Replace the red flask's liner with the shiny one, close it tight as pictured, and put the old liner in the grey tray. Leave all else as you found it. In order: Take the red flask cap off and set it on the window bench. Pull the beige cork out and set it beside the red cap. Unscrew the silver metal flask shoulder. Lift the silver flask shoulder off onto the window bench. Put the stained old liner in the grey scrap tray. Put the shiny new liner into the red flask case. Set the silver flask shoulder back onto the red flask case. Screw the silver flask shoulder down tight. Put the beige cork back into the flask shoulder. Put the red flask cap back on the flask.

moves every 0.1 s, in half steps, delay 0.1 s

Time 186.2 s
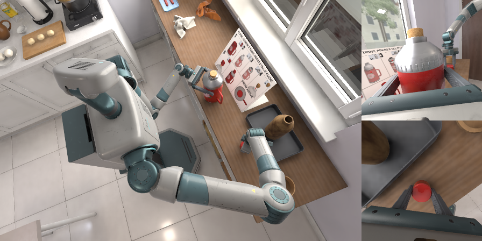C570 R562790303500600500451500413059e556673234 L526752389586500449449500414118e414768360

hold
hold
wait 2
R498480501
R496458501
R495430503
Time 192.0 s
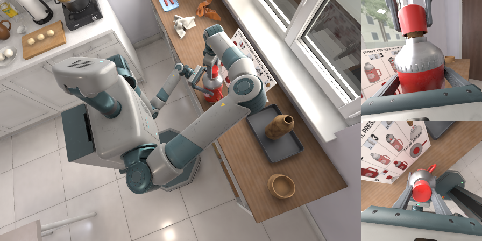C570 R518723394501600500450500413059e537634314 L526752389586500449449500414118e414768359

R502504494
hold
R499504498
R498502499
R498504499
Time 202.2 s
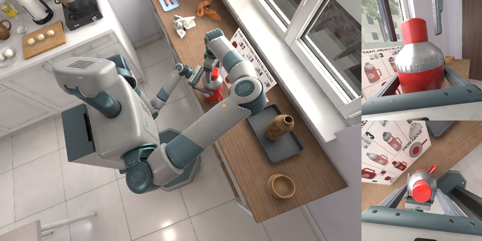C570 R519727394500600500450500413099e538638314 L526752389586500449449500414118e414767359

hold
hold
R499476498 L499498498500500500514
R499452498
R496424499
R495412494498498499500
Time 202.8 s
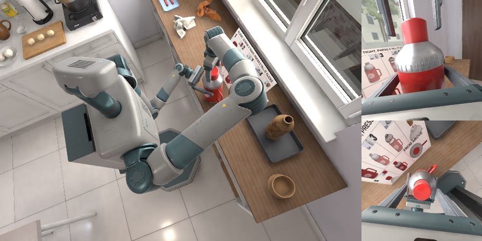C570 R518721394500600501450500413099e538634313 L526752389586500449449500414128e414767359

R498410479
R500414458
R500422427500500500500
R498430406
R498440393e527450406
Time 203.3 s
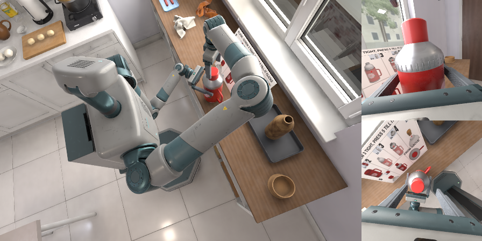C570 R518705385501600500451500413099e540624304 L526752390586500449449500414128e414767359

R497450391
R498460393
R500468394
R502472392
R500474392e518478403
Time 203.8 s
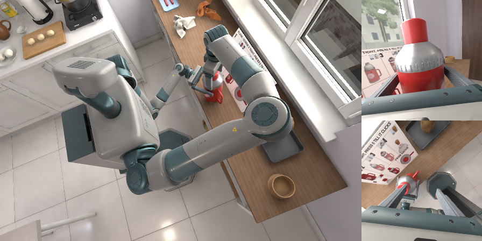C570 R518696364501600501451501413099e545616283 L526752389586500449449500414128e414768359

R499478396
R499484402
R500490421
R500496442
R499498466
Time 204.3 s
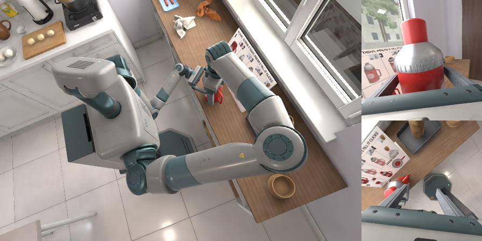C570 R519693345501600501451501413099e547613266 L526752389586500449449500414128e414767359

hold
hold
hold
hold
hold
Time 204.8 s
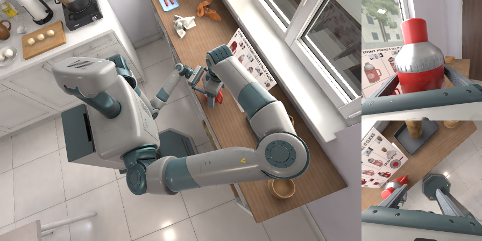C570 R519693343500600500451500413099e547613264 L526752389586500449449500414128e414767359

L493498502
L488498505
L478498512
L470500516
L458500523
L448500529
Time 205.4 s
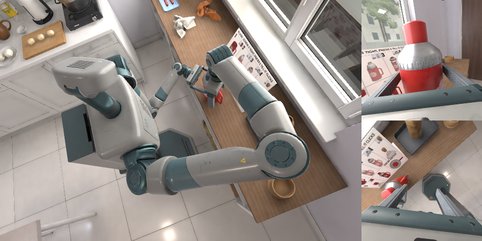C570 R519693343500600500451500413099e547613265 L522752392586500449449500414128e411767361

L438498534
L431496536e460502522
L426498539
L425498543
L425500543
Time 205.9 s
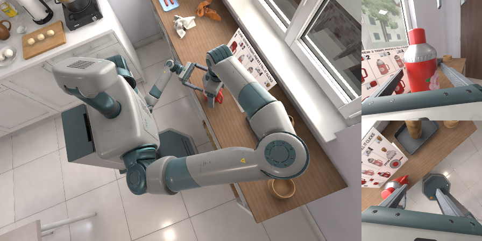C570 R519693343500600500451500413099e547613265 L508752400586501450450500414128e402768366

L427498543
L432498541e461496526
L438498534
L446498528
L454500522
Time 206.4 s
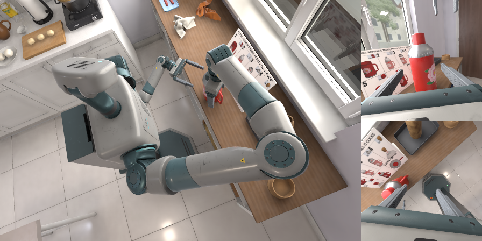C570 R519693343500600500451500413099e547613265 L495752408586500450450500414128e393767371

L464498517
L474498511
L484498506
hold
hold
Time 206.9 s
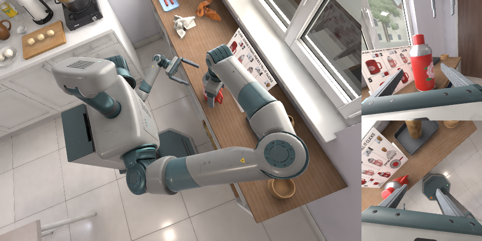C570 R519693343500600500451500413099e547613265 L490752411586500449449500414128e389766372

hold
L499498498
hold
hold
hold
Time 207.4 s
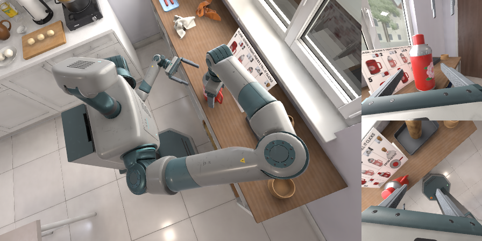C570 R519693343500600500451500413099e547613265 L490752411586500449449500414128e389766372

hold
hold
hold
hold
hold
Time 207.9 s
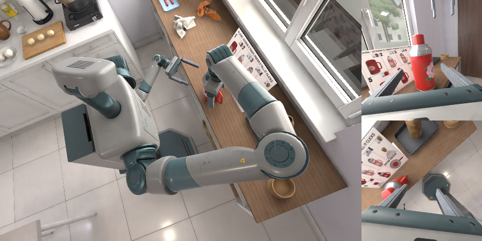C570 R519693343500600500451500413099e547613265 L490752411586500449449500414128e389766372

done
